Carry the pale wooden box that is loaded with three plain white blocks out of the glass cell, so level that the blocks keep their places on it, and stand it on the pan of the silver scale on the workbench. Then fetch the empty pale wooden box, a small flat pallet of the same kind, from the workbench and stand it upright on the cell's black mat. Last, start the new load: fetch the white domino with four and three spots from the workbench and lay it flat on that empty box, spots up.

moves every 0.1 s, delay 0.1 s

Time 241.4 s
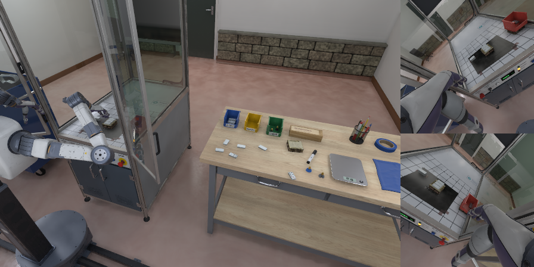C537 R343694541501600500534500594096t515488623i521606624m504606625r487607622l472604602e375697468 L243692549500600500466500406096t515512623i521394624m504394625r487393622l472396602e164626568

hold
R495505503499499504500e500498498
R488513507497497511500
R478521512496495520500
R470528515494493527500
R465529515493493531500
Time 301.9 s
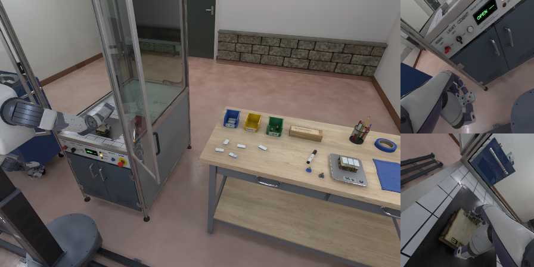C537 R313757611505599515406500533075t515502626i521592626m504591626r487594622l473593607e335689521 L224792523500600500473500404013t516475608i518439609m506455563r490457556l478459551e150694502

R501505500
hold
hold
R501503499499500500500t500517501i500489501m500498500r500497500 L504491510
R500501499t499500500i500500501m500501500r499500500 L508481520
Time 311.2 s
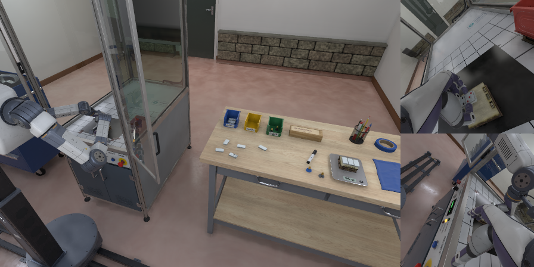C537 R334740557509599513414501550096t515488623i521606624m504606625r487607621l472605602e364701462 L313748613500600500471500404013t515475608i518439609m506455563r490457556l478459551e229694555

hold
hold
hold
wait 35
Lt498494496
hold
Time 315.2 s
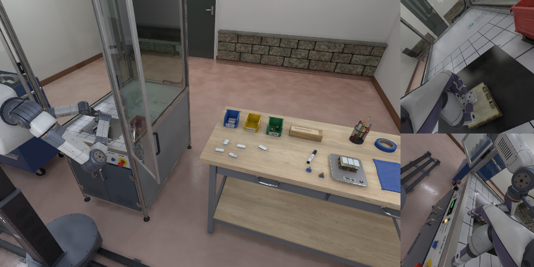C537 R334740557509599513414501550096t515488623i521606624m504606625r487607621l472605602e364701462 L313748613500600500471500404013t516475608i518439609m506455563r490457556l478459551e229694555

hold
hold
hold
hold
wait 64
Li503514492
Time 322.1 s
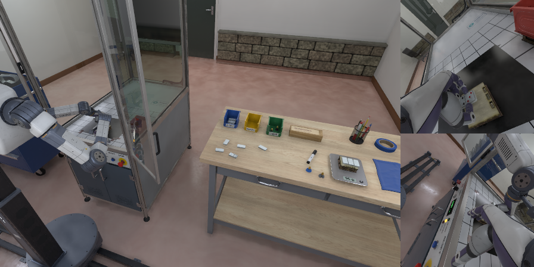C537 R334740557509599513414501550096t515488623i521606624m504606625r487607621l472605602e364701462 L313748613500600500471500404013t516475609i518439609m506455563r490457556l478459551e229694555

hold
hold
hold
hold
hold
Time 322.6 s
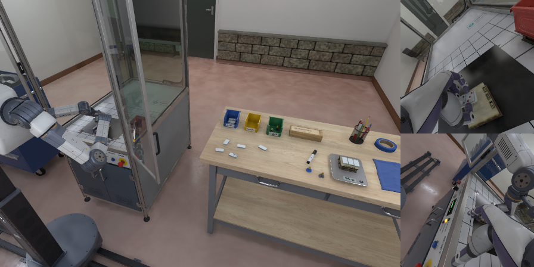C537 R334740557509599513414501550096t515488623i521606624m504606625r487607621l472605602e364701462 L313748613500600500471500404012t515474608i522439609m506455563r490457556l478459551e229694555

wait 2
Lt501495496
L501502500
L502510498
L503518497500499500500
L502520497
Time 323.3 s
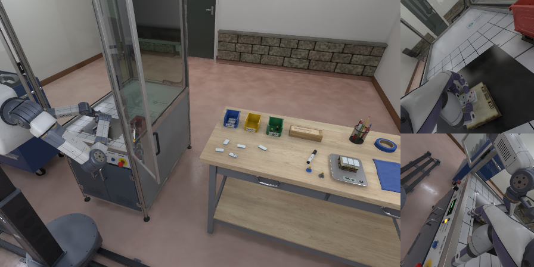C537 R334740557509599513414501550096t515488623i521606624m504606625r487607621l472605602e364701462 L313750612500600500471500404012t516474608i522439609m506455563r490457556l478459551e229694555

L501515499
L499511500
L499508500
hold
hold
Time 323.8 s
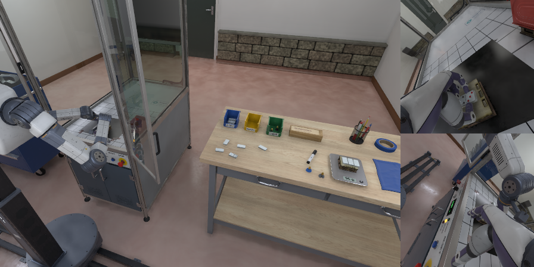C537 R334740557509599514414501550096t515488623i521606624m504606625r487607621l472605602e364701462 L314756612500600501471501404012t516474608i522439609m506455563r490457556l478459551e231695553

L499504500
Lt501495496
hold
hold
hold
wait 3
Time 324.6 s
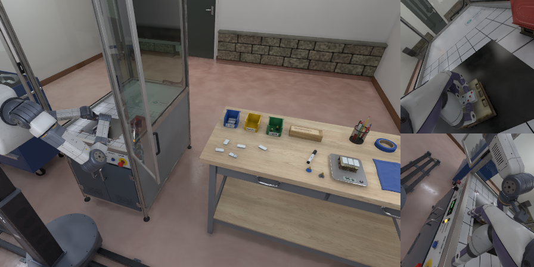C537 R334740557509599514414501550096t515488623i521606624m504606625r487607621l472605602e364701462 L314756612500600501471501404012t517474608i522439609m506455563r490457556l478459551e231696553

Lt502495497
hold
hold
Lt501497499i499508496
L499503499t499500500i500501500
Lt499503500i500498500
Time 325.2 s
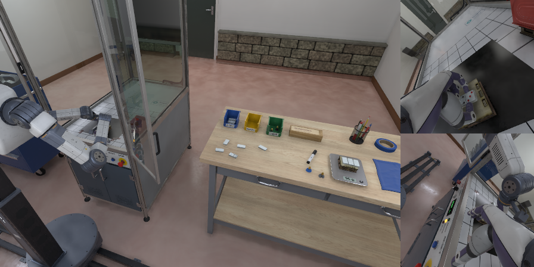C537 R334740557509599514414501550096t515488623i521606624m504606625r487607621l472605602e364701462 L314756612500600501471501404012t517474608i522439609m506455563r490457556l478459551e231696553

L499501499t499505500i501496500
L499495500t499509500i500487499m500501503r500501502l500501501
L498486499499500500500t498512501i498483499m500501506r500500504l501503503
L494477494t499506499i496490499m500500506r500501504l500502505
L487473487t501499498i497498499m500500506r500503504
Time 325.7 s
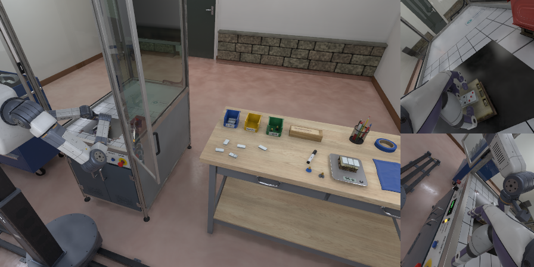C537 R334740557508599513414501550096t515488623i521606624m504606625r487607621l472605602e364701462 L313754612500600500471500404028t515484608i522426608m506456566r490458558l478460552e230696553

L479473477t501496498i497502499m500500505r500502504l500500502e470508500
L474473471m500501504r500501505l501500502e465509498
L472476469i498501500e466508496
L474478472l500500502e470506495
L479483478m500500501l500500502
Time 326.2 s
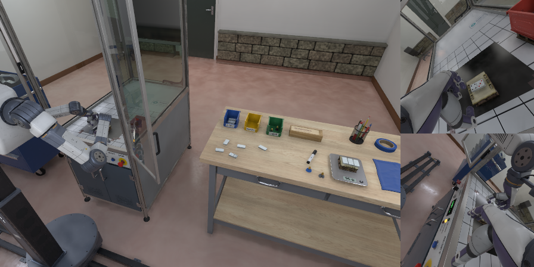C537 R334740557508599514414501550096t515488623i521606624m504606625r487607621l472605602e364701462 L303741601500600500471500404027t516482606i517424607m506457573r490460565l479461557e216699553

L486488484
L492494491
hold
L500500500
hold
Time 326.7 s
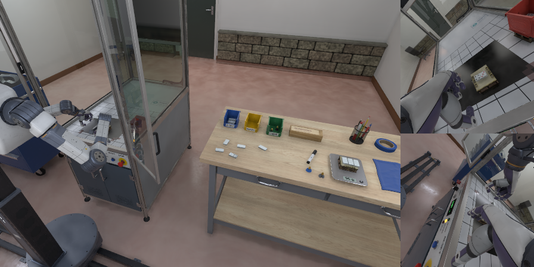C537 R334740557508599513414501550096t515488623i521606624m504606625r487607621l472605602e364701462 L296735594500600500471500404027t516482606i516424607m506457574r490460566l479461559e208701551

hold
hold
hold
hold
hold
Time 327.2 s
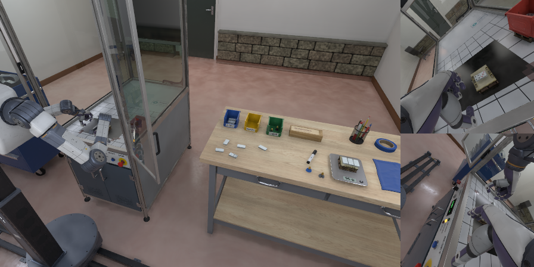C537 R334740557509599513414501550096t515488623i521606624m504606625r487607621l472605602e364701462 L296735594500600500471500404027t516482606i516424607m506457574r490460566l479461559e209701551

hold
hold
hold
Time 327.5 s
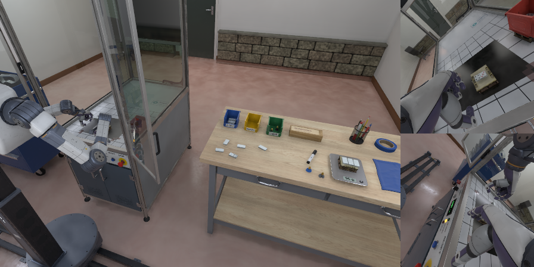C537 R334740557509599513414501550096t515488623i521606624m504606625r487607621l472605602e364701462 L297735594500600500471500404027t516482606i516424607m506457574r490460566l479461559e209701551

hold
hold
hold
hold
hold
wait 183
done
